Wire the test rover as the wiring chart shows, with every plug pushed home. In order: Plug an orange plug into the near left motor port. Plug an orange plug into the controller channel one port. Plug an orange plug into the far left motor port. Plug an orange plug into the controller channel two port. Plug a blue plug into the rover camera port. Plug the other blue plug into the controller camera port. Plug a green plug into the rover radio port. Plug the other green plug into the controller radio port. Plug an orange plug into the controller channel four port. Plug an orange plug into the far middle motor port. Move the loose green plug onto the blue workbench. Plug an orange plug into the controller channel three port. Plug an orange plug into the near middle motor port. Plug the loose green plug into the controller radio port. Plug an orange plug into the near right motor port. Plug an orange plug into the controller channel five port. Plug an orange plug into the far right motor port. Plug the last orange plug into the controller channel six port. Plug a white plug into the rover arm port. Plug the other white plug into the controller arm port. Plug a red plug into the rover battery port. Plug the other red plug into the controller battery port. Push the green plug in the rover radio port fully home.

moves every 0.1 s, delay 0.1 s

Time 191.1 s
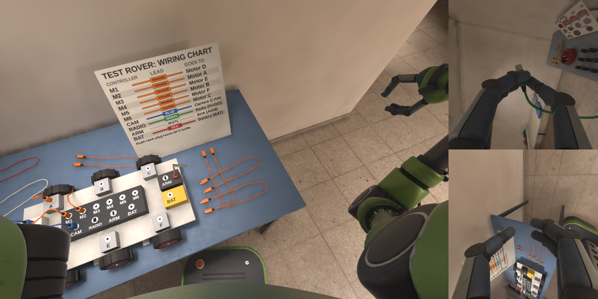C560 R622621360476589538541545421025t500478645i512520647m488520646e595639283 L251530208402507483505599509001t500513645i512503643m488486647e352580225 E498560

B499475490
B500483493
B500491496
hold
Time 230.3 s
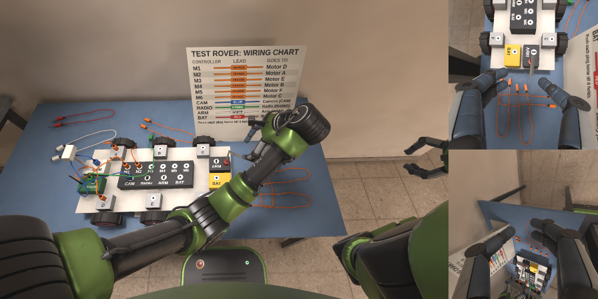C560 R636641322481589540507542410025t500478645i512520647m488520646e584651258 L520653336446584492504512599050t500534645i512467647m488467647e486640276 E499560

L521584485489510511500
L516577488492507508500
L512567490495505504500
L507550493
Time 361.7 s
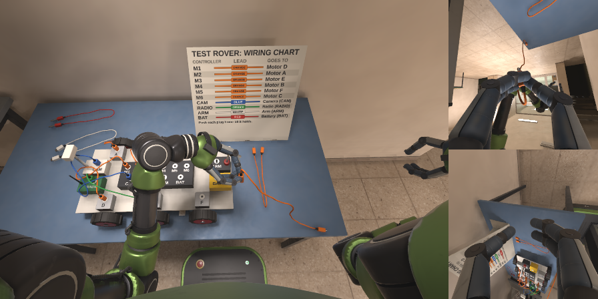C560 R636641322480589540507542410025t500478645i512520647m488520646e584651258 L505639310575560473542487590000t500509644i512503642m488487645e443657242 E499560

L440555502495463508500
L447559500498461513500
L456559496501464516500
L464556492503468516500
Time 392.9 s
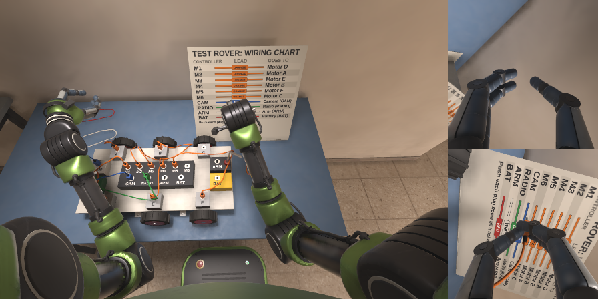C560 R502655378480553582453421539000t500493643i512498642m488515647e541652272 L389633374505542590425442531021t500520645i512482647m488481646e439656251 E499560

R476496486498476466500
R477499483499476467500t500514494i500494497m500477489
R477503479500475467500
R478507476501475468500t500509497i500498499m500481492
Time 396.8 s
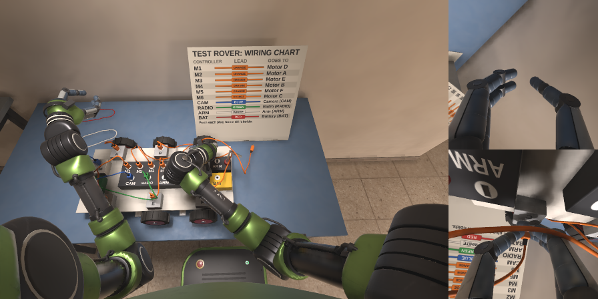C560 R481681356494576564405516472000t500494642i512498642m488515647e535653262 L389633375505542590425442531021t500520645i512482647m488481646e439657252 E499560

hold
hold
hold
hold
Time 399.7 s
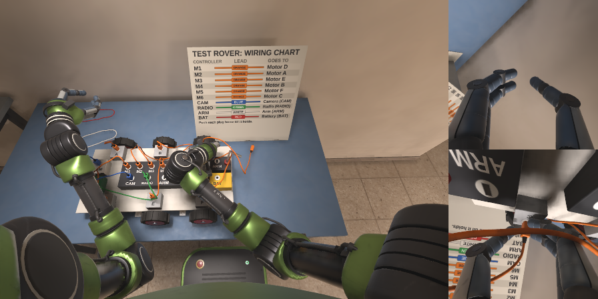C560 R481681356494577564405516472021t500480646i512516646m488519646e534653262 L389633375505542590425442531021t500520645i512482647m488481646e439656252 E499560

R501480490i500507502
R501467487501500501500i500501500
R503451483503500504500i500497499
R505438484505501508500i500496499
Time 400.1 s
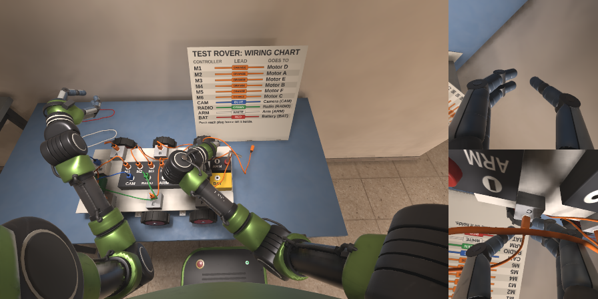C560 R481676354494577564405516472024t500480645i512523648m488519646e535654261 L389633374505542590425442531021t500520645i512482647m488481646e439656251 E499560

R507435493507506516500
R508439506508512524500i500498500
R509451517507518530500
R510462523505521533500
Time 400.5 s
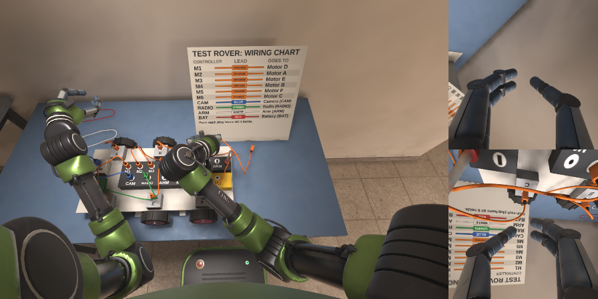C560 R482656351487571569403504477023t500480645i512519647m488519646e535654261 L389633375505542590425442531021t500520645i512482647m488481646e439657252 E499560

R512473525504523535500
R515480526504523535500t500496500i500504500m500504500
R517487525504523535500t500487500i500513500m500513500
R520493523504524535500t500486500i500514500m500513500
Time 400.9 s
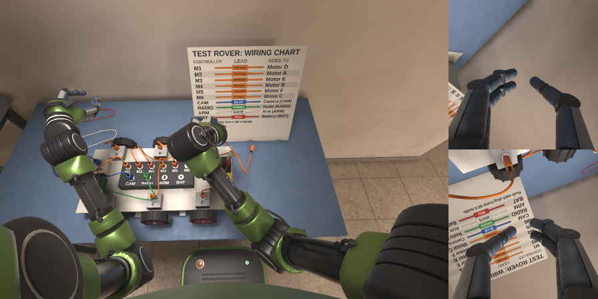C560 R486645360479559578407463503026t500478645i512520647m488521646e534652267 L389633374505542590425442531021t500520645i512482647m488481646e439656251 E499560

R521499521502525534500t500490500m500510500
R522504519501526534500m500505500
R521506517499527533500
R522508515498527532500
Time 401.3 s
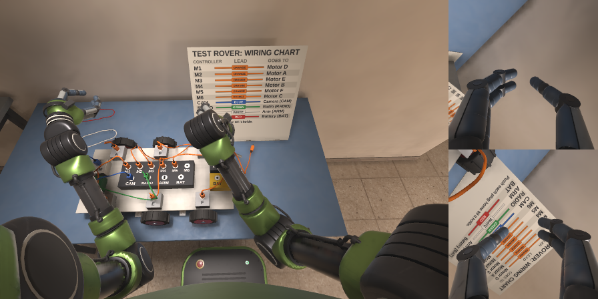C560 R492644368481549585432431524049t500466646i512533647m488532647e537652269 L389633374505542590425442531021t500520645i512482647m488481646e439656252 E499560

R522508513496528531500
R524509511495529531500
R525510509496529531500
R526511508497529531500
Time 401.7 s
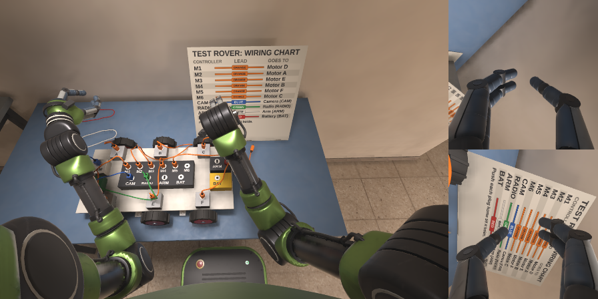C560 R499647372492547588470415543050t500466646i512533647m488533646e539652270 L389633374505542590425442531021t500520645i512482647m488481646e439656251 E499560

R527512506499528531500
R526513504500527532500
R526514502501526533500
R525516500500526533500
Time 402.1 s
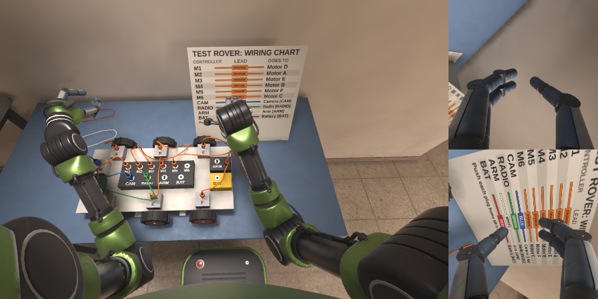C560 R507651374502548588510412547050t500466646i512533647m488533646e542653269 L389633374505542590425442531021t500520645i512482647m488481646e439656251 E499560

R525519499499527533500
R524522498498527533500
R523526497497527532500
R523530496495527532500
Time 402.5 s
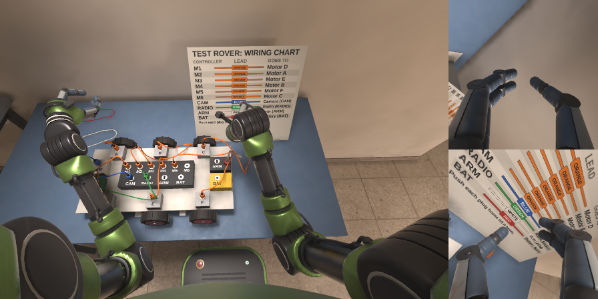C560 R515658375511551585558427536050t500466646i512533647m488533646e548655261 L389633374505542590425442531021t500520645i512482647m488481646e439656252 E499560

R524535494493527531500
R525542493490528531500
R526550491488528529500
R525557491486527526500
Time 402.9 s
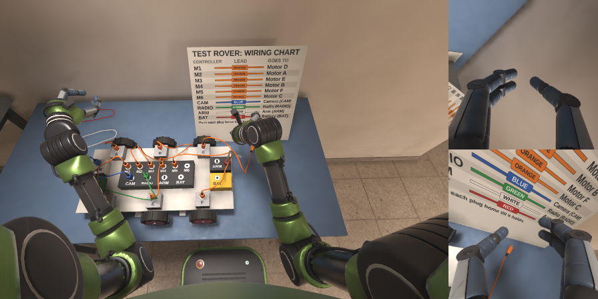C560 R523670373517563576588456518050t500466646i512533647m488533646e552656255 L389633374505542590425442531021t500520645i512482647m488481646e439656252 E499560

R521558491486520518500
R516554493487513509500
R510541495490506503500
R505527497492502500500
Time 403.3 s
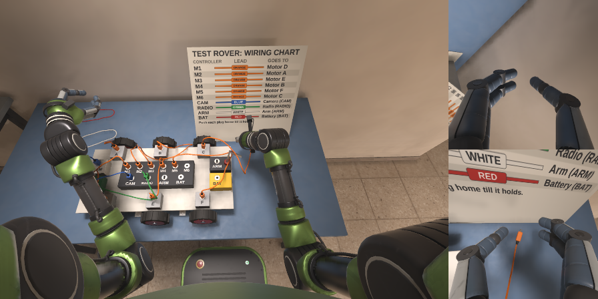C560 R529686371518576562597475503050t500466646i512533647m488533646e553657253 L389633375505542590425442531021t500520645i512482647m488481646e439656252 E499560

R502515498
hold
R500503498
hold
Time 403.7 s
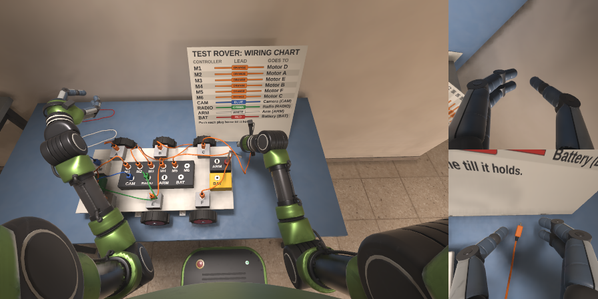C560 R530694370519580557597475503050t500466646i512533647m488533646e553657255 L389633374505542590425442531021t500520645i512482647m488481646e439656251 E499560

hold
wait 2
R500506499t500508500i500491500m500492500
R500513498501500500500t500512500i500488500m500488500
R500522497t500512500i500488500m500488500
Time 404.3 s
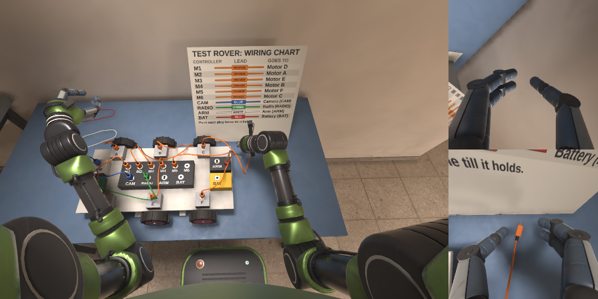C560 R530695370519580556597475503043t500470646i512530647m488530647e553657255 L389633374505542590425442531021t500520645i512482647m488481646e439656252 E499560

R500526497t500504499i500497499m500497499
R499526497t500512496i500490497m500490497
R499523498t500504499i500497499m500497499
R500518498t500511497i500491498m500491498
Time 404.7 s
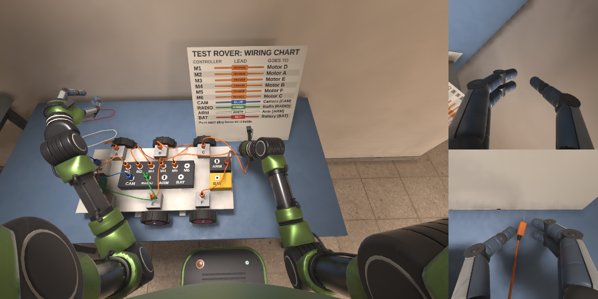C560 R530703369519580557597475503021t500482644i512519645m488519645e553657253 L389633374505542590425442531021t500520645i512482647m488481646e439656252 E499560

R500513499t500496502i500502502m500502502
R501509499t500503500i500497500m500498500
R500505499t500494503i500504502m500504502
hold
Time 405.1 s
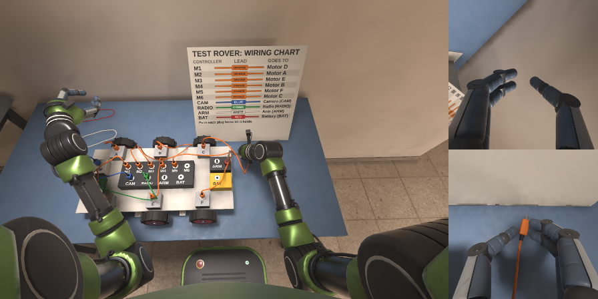C560 R530707369519580557597475503016t500484644i512517646m488517646e553657253 L389633374505542590425442531021t500520645i512482647m488481646e439656252 E499560

Rt500495501i500503501
Rt500502501i500496500m500497500
Rt500503501i500494500m500495500
hold
Rt500505500i500495500m500495500
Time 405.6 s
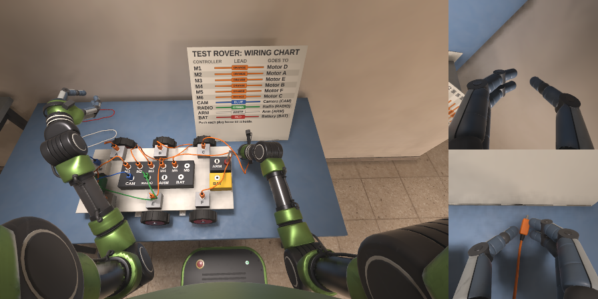C560 R530708369519580557597475503014t500485645i512515647m488516647e553657253 L389633375505542590425442531021t500520645i512482647m488481646e439656252 E499560

Rt500505500i500494500m500495500
Rt500503500i500494500m500495500
Rt500505498i500495498m500496498
Rt500515493i500488494m500489495
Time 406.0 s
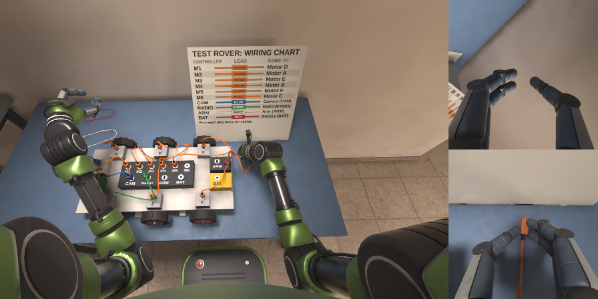C560 R530708369519580557597475503009t500488646i512513648m488513647e553657253 L389633375505542590425442531021t500520645i512482647m488481646e439656252 E499560

Rt500524486i500481490m500482491
Rt500525485i500478489m500479490
Ri500477488
Rt500521488i500476488m500476489
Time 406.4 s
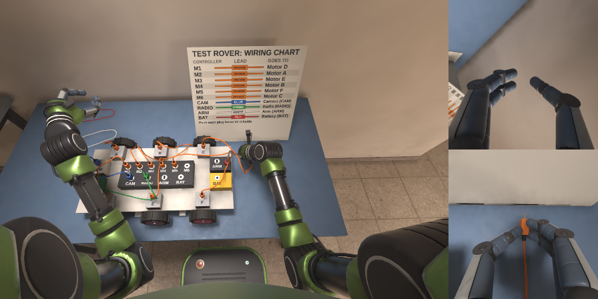C560 R530708369519580557597475503005t500491643i512513647m488514647e553657253 L389633375505542590425442531021t500520645i512482647m488481646e439656252 E499560

Rt500518491i500478489m500477489
Rt500515494i500480491m500478490
Rt500516493i500479490m500477489
Rt500518491i500477489m500475488
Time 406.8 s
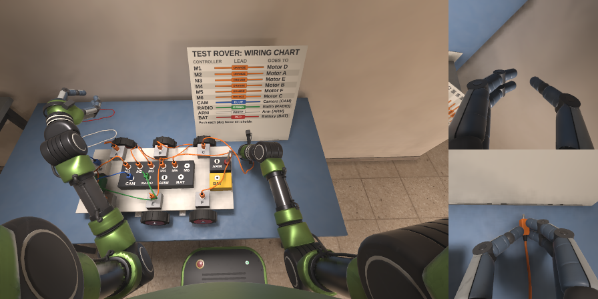C560 R530708369519580557597475503005t500492643i512512647m488515647e553657253 L389633375505542590425442531021t500520645i512482647m488481646e439656252 E499560

R501499499t500520489i500477488m500474487
R501496500t500518491i500479489m500476488
R501492500t500520490i500477488m500474487
R500485500t500515494i500481491m500478490
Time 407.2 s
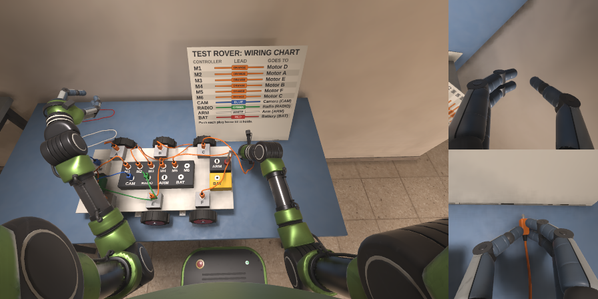C560 R530708369519580557597475503005t500492643i512512647m488514647e553657253 L389633375505542590425442531021t500520645i512482647m488481646e439656252 E499560

R500480499t500512495i500483492m500480491
R500476499t500512495i500489495m500479490
R500478498m500480491
R501483499t500506498i500502501m500484493
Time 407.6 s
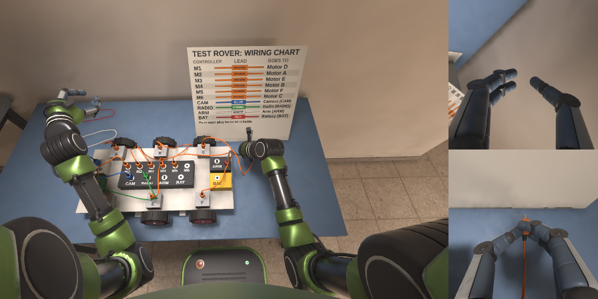C560 R530702369519580557597475503000t500492644i512500642m488514647e553657253 L389633374505542590425442531021t500520645i512482647m488481646e439656252 E499560

Rt500508497i500501500m500483492
Rt500511495i500498499m500481491
Rt500513493i500496498m500481491
Rt500512495i500497499m500482492
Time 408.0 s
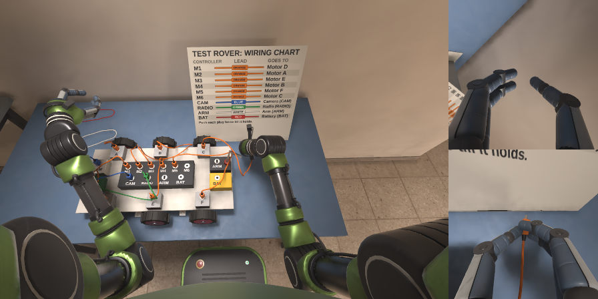C560 R530698369519580557597475503000t500491644i512501642m488514647e553657253 L389633374505542590425442531021t500520645i512482647m488481646e439656252 E499560

Rt500507498i500501501m500485494
R499493499502499500500
R499481500505499501500
R495464500509497500500t500508496
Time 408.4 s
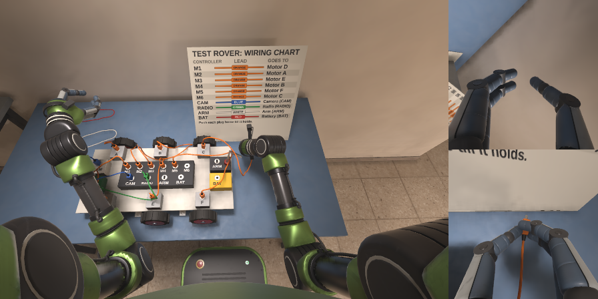C560 R530698369519580557597475503000t500490645i512501643m488514647e553657253 L389633374505542590425442531021t500520645i512482647m488481646e439656252 E499560

R489447500513494498500
R482434501517488493500
R477427502520482486500t500510496i500499500
R474428502521478480500t500513494i500497498m500482492
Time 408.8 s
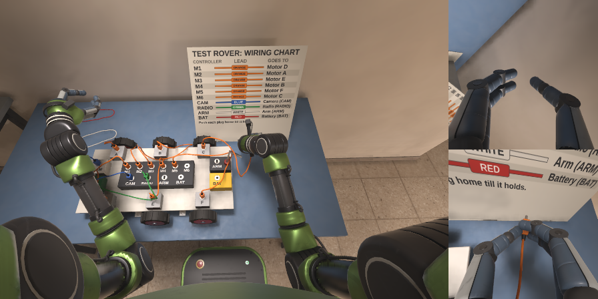C560 R527684370517572568596472505000t500490645i512501643m488513647e553657250 L389633374505542590425442531021t500520645i512482647m488481646e439656252 E499560

R472433502520476476500t500515493i500495497m500480491
R472441501519475474500i500496498
R472448500517475472500t500509496i500500501m500484493
R472456498515475471500t500508497i500502501m500485494
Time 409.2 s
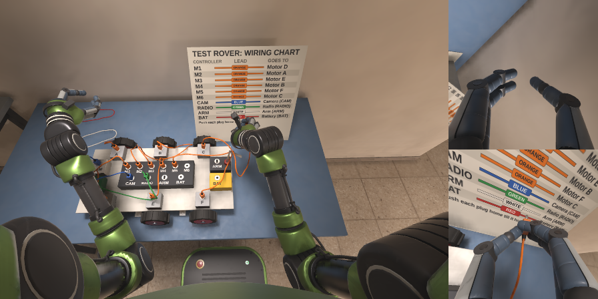C560 R517659371511548587580444521000t500491645i512499642m488514647e552657252 L389633375505542590425442531021t500520645i512482647m488481646e439656252 E499560

R471463495514476469500
R471470494512477468500
R472475492511477468500
R472479491510477468500
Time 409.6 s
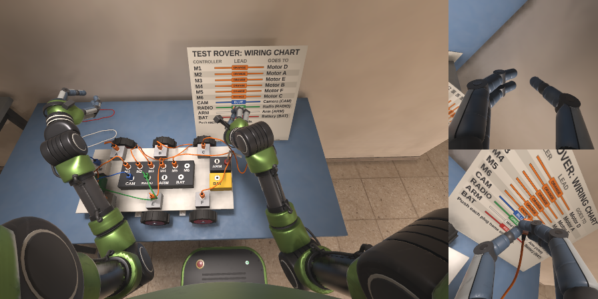C560 R508648370501534594553420528000t500490645i512501643m488513647e550656255 L389633375505542590425442531021t500520645i512482647m488481646e439656252 E499560

R472483490510477467500t500511495i500498499m500483492
R472485488510477467500t500510496i500499500m500484493
R472487487510478467500t500508497m500485494
R473488486510478467500t500510496m500484493
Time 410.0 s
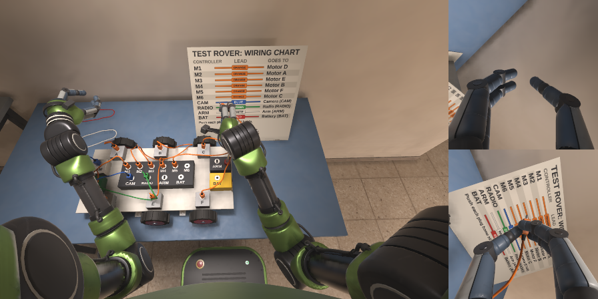C560 R498641367485524596508404526000t500490645i512501643m488513647e547656257 L389633374505542590425442531021t500520645i512482647m488481646e439656252 E499560

R474489485510478467500t500508497m500485494
R475490484511478467500
R476491483511478467500
R476493482512478467500
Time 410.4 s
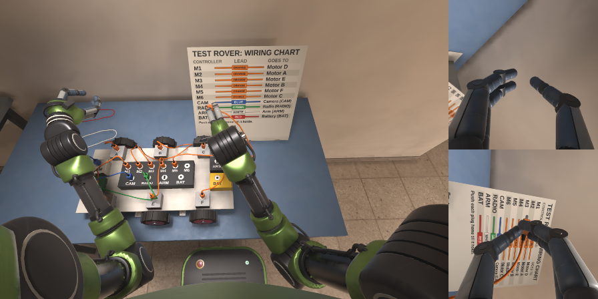C560 R490638363472522593472405514000t500490645i512501643m488513647e546656257 L389633375505542590425442531021t500520645i512482647m488481646e439656252 E499560

R477494481512478467500
R478497480513478467500
R479499479513479467500
R480503477513479466500
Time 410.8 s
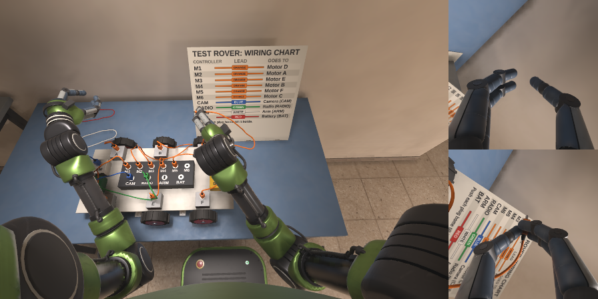C560 R480636357456524587435425488000t500490645i512501643m488513647e546656255 L389633375505542590425442531021t500520645i512482647m488481646e439656252 E499560

R481507476512480466500
R483513476511480466500
R484518476511481466500
R486526476510481465500
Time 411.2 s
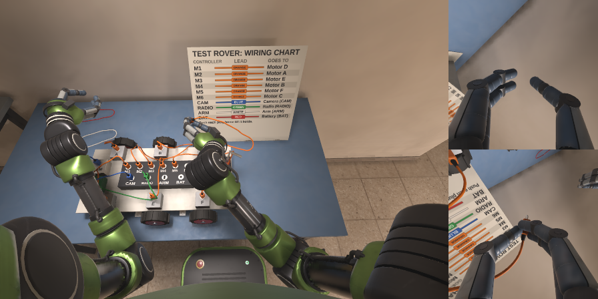C560 R474639350448532579418457463000t500490645i512501643m488513647e548657251 L389633375505542590425442531021t500520645i512482647m488481646e439656252 E499560

R487533476509481464500
R488541476507481464500
R489549476506482463500
R491554478503485467500
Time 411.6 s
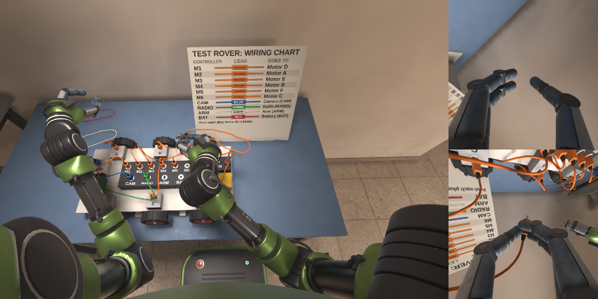C560 R470649343447544572417490445000t500490645i512501643m488513647e551657249 L389633375505542590425442531021t500520645i512482647m488481646e439656252 E499560

R493556482500489474500
R496549487498493482500
R499539492497496489500
R501528495497498493500
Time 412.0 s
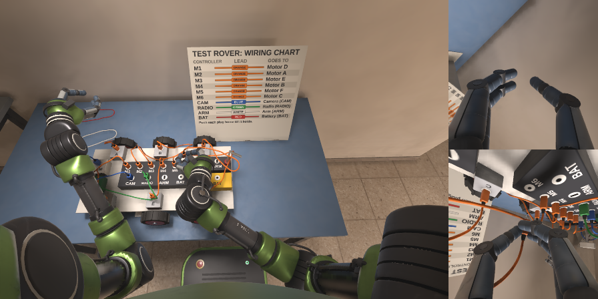C560 R467666337454559566427517434000t500490645i512501643m488513647e553657247 L389633375505542590425442531021t500520645i512482647m488481646e439656252 E499560

R502519497497499496500
R502512498
R501506498499500499500
hold
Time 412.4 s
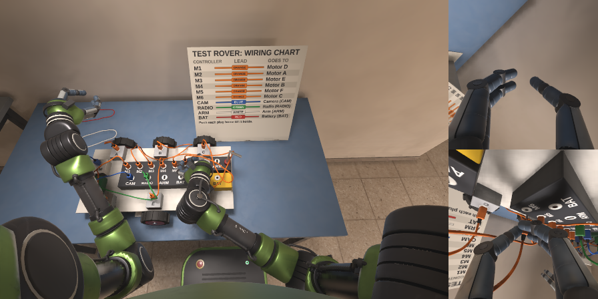C560 R467675336456564563430519432000t500490645i512501643m488513647e553657247 L389633375505542590425442531021t500520645i512482647m488481646e439656252 E499560

R501500499500500499500
hold
hold
hold
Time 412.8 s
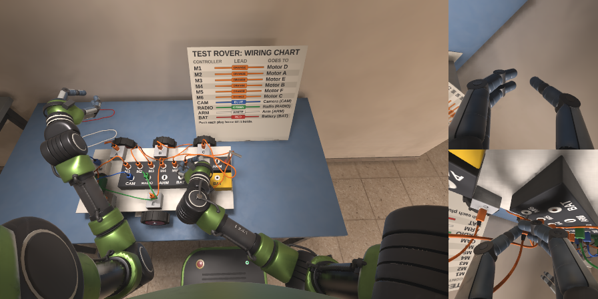C560 R467675336457565563430520432000t500490645i512501643m488513647e553657247 L389633375505542590425442531021t500520645i512482647m488481646e439656252 E499560

hold
hold
hold
hold
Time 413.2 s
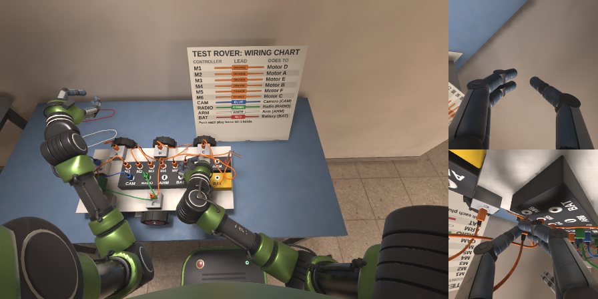C560 R467675336457565563430520432000t500490645i512501643m488513647e553657247 L389633375505542590425442531021t500520645i512482647m488481646e439656252 E499560

hold
hold
hold
hold
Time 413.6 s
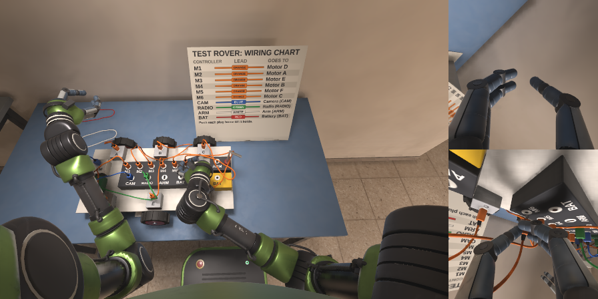C560 R467675336457565563430520432000t500490645i512501643m488513647e553657247 L389633375505542590425442531021t500520645i512482647m488481646e439656252 E499560

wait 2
R501500498501500499500
R501500498502500498500
R502501497503500498500
R502501498503500498500
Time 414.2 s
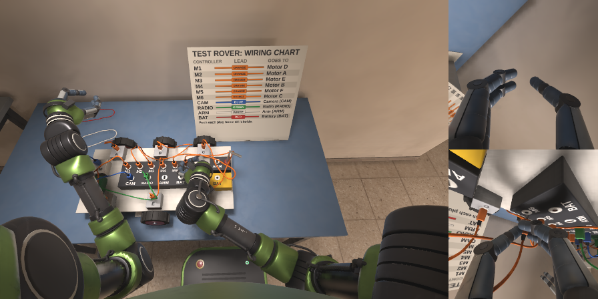C560 R467675336458565564430522432000t500490645i512501643m488513647e553657247 L389633375505542590425442531021t500520645i512482647m488481646e439656252 E499560

R501502498
R501504499
R500506500
R500507500
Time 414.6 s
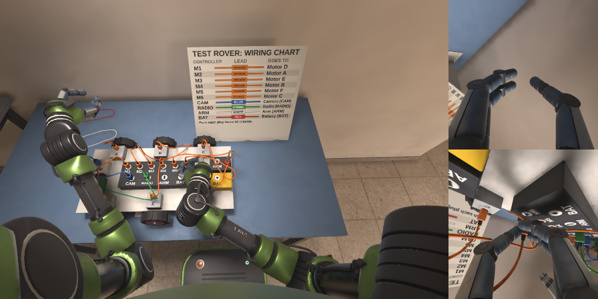C560 R468676335459564565430524432000t500490645i512501643m488513647e553657247 L389633375505542590425442531021t500520645i512482647m488481646e439656252 E499560

R501508500
R501509499t500510496m500484493
R501509499t500513494i500497498m500482492
R501509499t500515493i500495498m500481491
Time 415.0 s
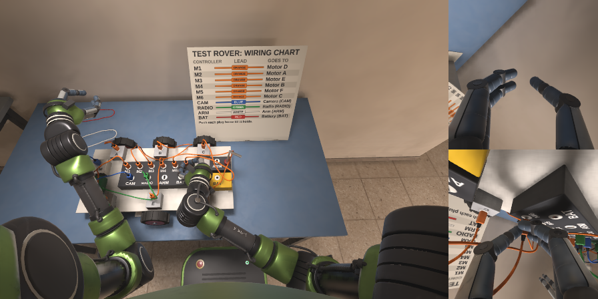C560 R467678336459564565430524432000t500490645i512501643m488513646e554657247 L389633375505542590425442531021t500520645i512482647m488481646e439657252 E499560

Rt500518491i500494497m500479490
Rt500520490i500493496m500477489
R500507500t500522488i500492495m500475487
hold
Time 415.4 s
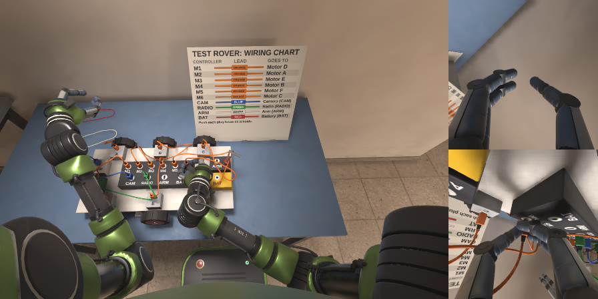C560 R467678336458563566430524433000t500491645i512498641m488513646e554657247 L389633375505542590425442531021t500520645i512482647m488481646e439657252 E499560

hold
hold
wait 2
R500507501
hold
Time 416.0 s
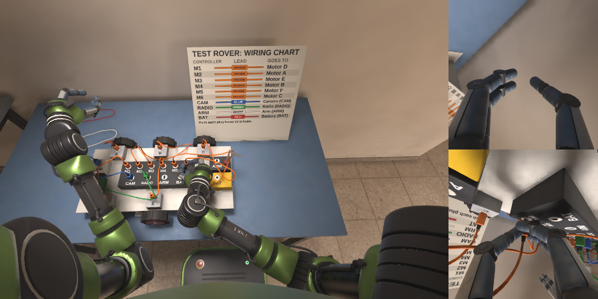C560 R467678336458563566430524433000t500491644i512497641m488513646e554657247 L389633375505542590425442531021t500520645i512482647m488481646e439657252 E499560

R500508501
hold
R500506500
hold
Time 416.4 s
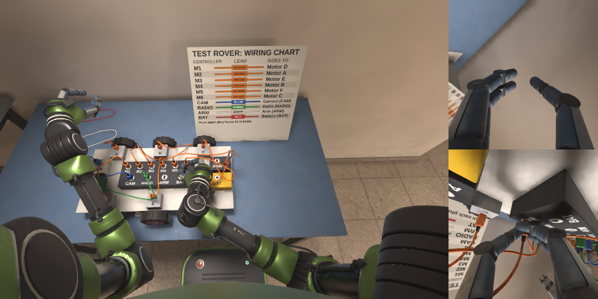C560 R467679336458563566430524433000t500491644i512497641m488513646e554657247 L389633375505542590425442531021t500520645i512482647m488481646e439656252 E499560

hold
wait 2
R500501500
R501498500t500516492i500495497m500480491
R501497500t500505498i500498499m500493498
